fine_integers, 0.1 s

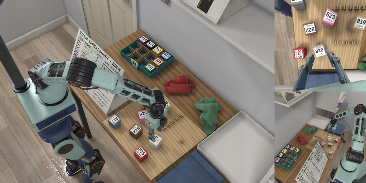R 354 -399 917, 0 1 -100, 94 33 0, 52. Base. Camera -92 -991 2251, 31 51 -80, 83 -56 -4
35409,-39940,91689,-18190,-25555,-121,5244,0,0,0

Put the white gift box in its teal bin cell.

35119,-40271,90088,-18001,-25757,-3,5244,6,1,0
